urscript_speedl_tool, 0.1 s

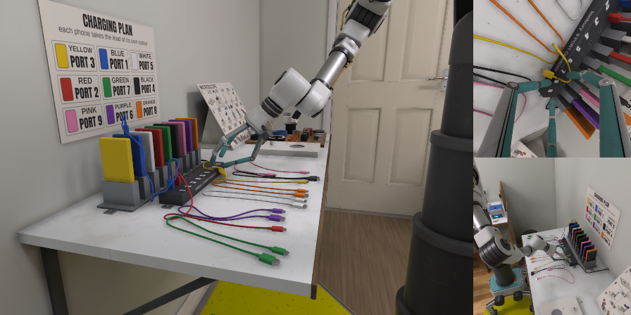R -43 242 886, -64 75 18, -72 -66 21, 49, tips 0 -9 199, 37 21 200, -36 21 200. Base. Camera 286, 0 25 97, 100 2 0

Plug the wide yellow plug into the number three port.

speedl(in_tool([0.005, -0.011, -0.017, 0.57, 0.21, -0.24]), a=5)
rq_move(182)
set_thumb([0.000, 0.000, 0.000])
set_index([0.000, 0.000, 0.000])
set_middle([0.000, 0.000, 0.000])
set_base([0.000, 0.000, 0.00])
